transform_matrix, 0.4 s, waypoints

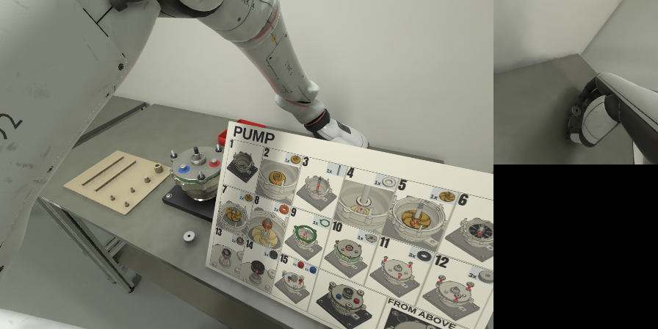R 688 -372 859, 0 -5 -100, 4 -100 5, 12, tips 24 43 155, 25 90 157, 9 61 105, -14 57 94, -30 55 85. Camera 136 -216 1321, 76 17 -63, 18 -98 -5
matrix: 0.999 0.035 0.000 0.688 0.035 -0.998 -0.054 -0.372 -0.002 0.054 -0.999 0.859; gripper: 0.012; thumb: 0.024 0.043 0.155; index: 0.025 0.090 0.157; middle: 0.009 0.061 0.105; ring: -0.014 0.057 0.094; little: -0.030 0.055 0.085

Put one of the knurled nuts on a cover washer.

matrix: 0.999 0.032 0.001 0.689 0.032 -0.998 -0.060 -0.372 -0.001 0.060 -0.998 0.859; gripper: 0.008; thumb: 0.025 0.046 0.153; index: 0.025 0.084 0.155; middle: 0.009 0.061 0.103; ring: -0.014 0.057 0.092; little: -0.030 0.056 0.083
